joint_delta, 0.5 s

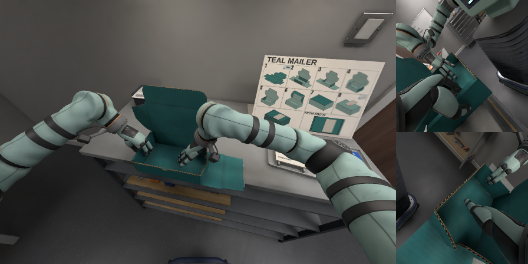R joints 82 36 -55 106 109 -107 42, 453 -10 864, -9 -34 -94, 27 90 -35, 25, tips 47 87 62, 23 121 81, 4 129 86. L joints 61 64 -34 101 139 -100 -25, 484 197 882, 0 0 -100, 20 98 0, 8, tips 12 -28 103, 17 -48 104, 4 -49 104. Torso joints 156. Base. Head 0 31. Camera 208 1 1270, 70 0 -71, 0 -100 0

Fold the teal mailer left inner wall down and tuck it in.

R512493479482519482508485t500500500i500499500m501484514 L562519482506534469550535t501518501i500481501m499481501 B500500500 E499500
